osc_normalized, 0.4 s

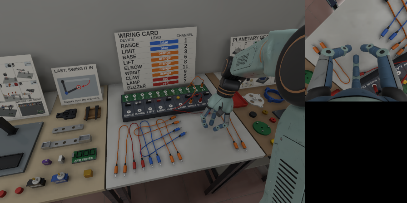R 374 -120 77, -23 18 -96, 90 40 -14, 25, tips 0 -21 146, 18 10 147, -17 10 147. Base. Camera 63 195 598, 68 -13 -72, -19 -98 0

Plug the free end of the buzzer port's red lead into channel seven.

[0.079, -0.080, -0.005, -0.009, 0.018, -0.555, 0.87, 0.000, 0.053, -0.017, -0.061, -0.040, -0.031, 0.059, -0.032, -0.034, 0.000, 0.000, 0.000]
